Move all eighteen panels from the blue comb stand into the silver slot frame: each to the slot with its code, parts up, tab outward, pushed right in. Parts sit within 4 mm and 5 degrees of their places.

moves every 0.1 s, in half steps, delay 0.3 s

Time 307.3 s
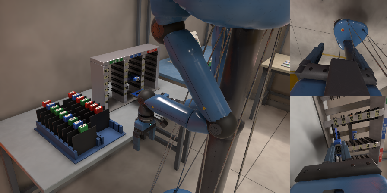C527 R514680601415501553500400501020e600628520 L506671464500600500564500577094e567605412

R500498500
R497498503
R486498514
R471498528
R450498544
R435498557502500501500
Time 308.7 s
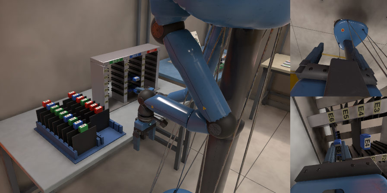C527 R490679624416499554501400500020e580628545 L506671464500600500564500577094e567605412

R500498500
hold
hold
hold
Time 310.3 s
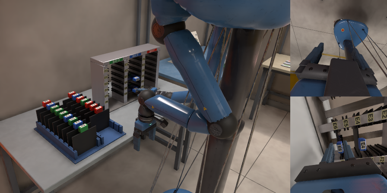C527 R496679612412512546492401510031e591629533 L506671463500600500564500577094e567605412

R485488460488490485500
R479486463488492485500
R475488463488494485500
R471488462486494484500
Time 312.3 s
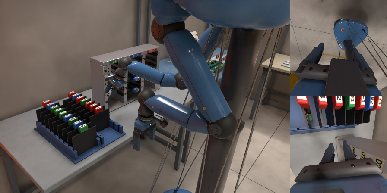C527 R451659559462591514425461553031e552621540 L506671464500600500564500577094e567605412

R483510407492510469500
R493516421492510474500
R500516441494508481500
R504514465495504490500
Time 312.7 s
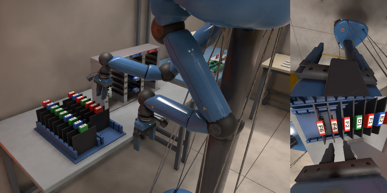C527 R444655540488599510422485561031e531608535 L506671464500600500564500577094e567605412

R504508482498502495500
hold
hold
R500500500
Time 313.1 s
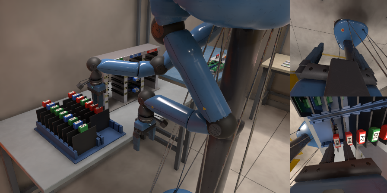C527 R444659527504600506424499565031e521599529 L506671463500600500564500577094e567605412

hold
R500504500
R501526498
R501544498497500501500
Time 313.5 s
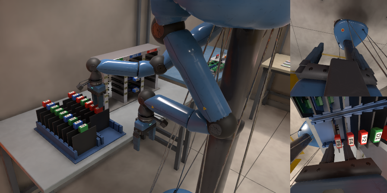C527 R444659526505600506425500566031e521598529 L506671464500600500564500577094e567605412

R501538498
R500522500500500500469
R500510500
R500504500
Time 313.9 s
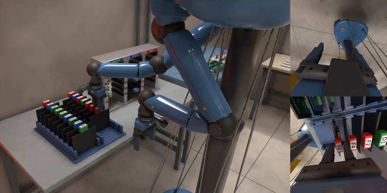C527 R444664525504600505425500566031e521598529 L506671464500600500564500577094e567605412

hold
hold
hold
hold
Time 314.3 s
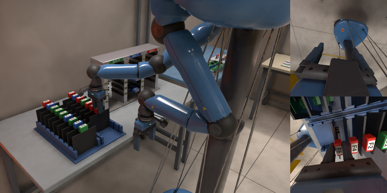C527 R444668525505600505425500566020e520598529 L506671464500600500564500577094e567605412

hold
R500472500
R500442500
R500418500
R505410504499498502500
R518438519493494508500
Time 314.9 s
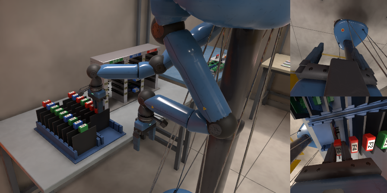C527 R444666526505600505425500566020e521598529 L506671464500600500564500577094e567605412

R536478536486488514500
R553498553482482519500
R564500564481482523500
R566506571483482524500
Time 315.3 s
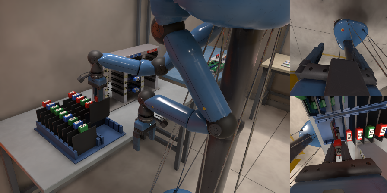C527 R445649527501600503423499564020e524602531 L506671463500600500564500577094e567605412

R564512574485482524500
R557516578485484524500
R552520579487486525500
R549524582488488528500
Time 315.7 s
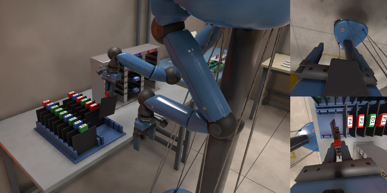C527 R458649541485598488416493553020e543617540 L506671464500600500564500577094e567605412

R548528584487490529500
R548528584489492530500
R549528582491494531500
R552528579495494532500
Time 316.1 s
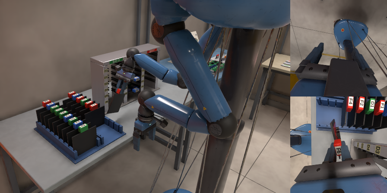C527 R470654558468591475413481545020e560624546 L506671464500600500564500577094e567605412

R555526577496494535500
R558526574498496535500
R561526571502498535500
R567524567507500534500
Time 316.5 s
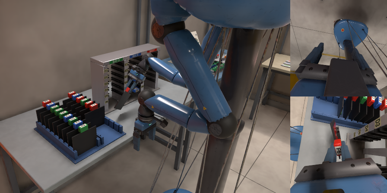C527 R481660577449578465417464542020e573627548 L506671464500600500564500577094e567605412

R572524560509500535500
R575526553511504534500
R577526547514510533500
R575526540515514529500
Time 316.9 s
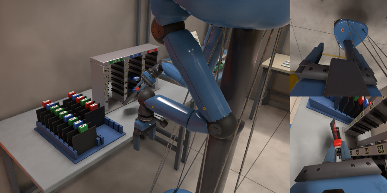C527 R495666593430562465429442540020e581628547 L506671464500600500564500577094e567605412

R572528535516518525500
R566528530517522523500
R561528526517524519500
R555524524517526517500
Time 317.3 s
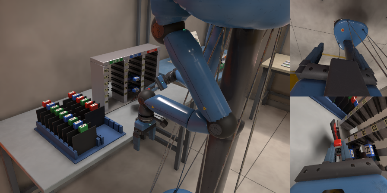C527 R512672604414544475449423538020e586629544 L506671464500600500564500577094e567605412

R551522523516528514500
R545520523517528512500
R541518523517530511500
R536514524517530511500
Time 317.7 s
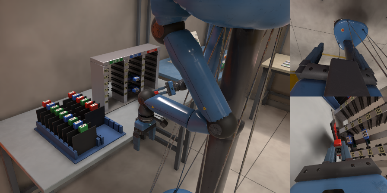C527 R526678611405532497469411534020e589629539 L506671464500600500564500577094e567605412

R534510525518530509500
R530506530517532506500
R525502530517532506500
R522498533519530507500
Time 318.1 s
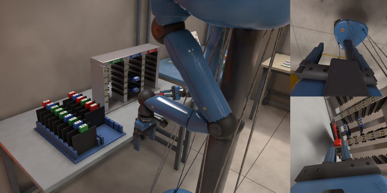C527 R535682616405522522485405527020e589630534 L506671464500600500564500577094e567605412

R519494537519530505500
R512488543519530505500
R508484543519528505500
R503486537516524504500
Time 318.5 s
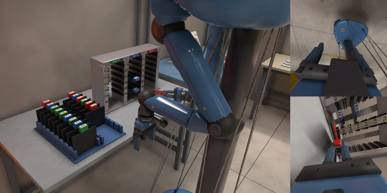C527 R540683622411514544494402518020e589629531 L506671464500600500564500577094e567605412

R500490530510520502500
R500492519506512500500
R499496508504506501500
hold
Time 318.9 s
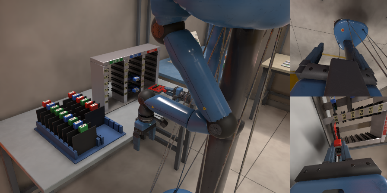C527 R543680633425502566500400503020e589629531 L506671464500600500564500577094e567605412

R500498500502500501500
hold
hold
R485496512
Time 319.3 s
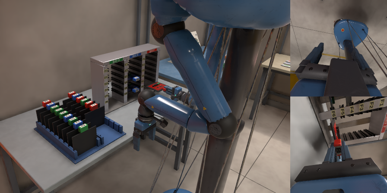C527 R543680635429500570500400500020e589629532 L506671464500600500564500577094e567605412

R467496526
R450498544
R436498558
R427498567
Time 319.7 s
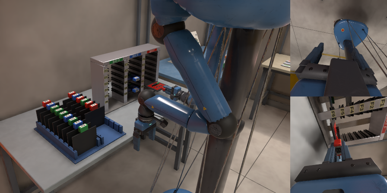C527 R541679636429500570500400500020e589629533 L506671464500600500564500577094e567605412

R426498564
R439498552
R457498537
R475498521
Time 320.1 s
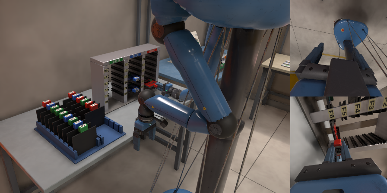C527 R526679650429499570500400500020e586629547 L506671464500600500564500577094e567605412

R488498509500500500515
R497498503500500500511
R500498500
R500498500
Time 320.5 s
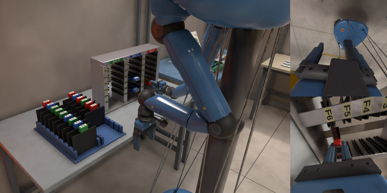C527 R517679657429500570500400500020e580625561 L506671464500600500564500577094e567605412

hold
hold
hold
hold
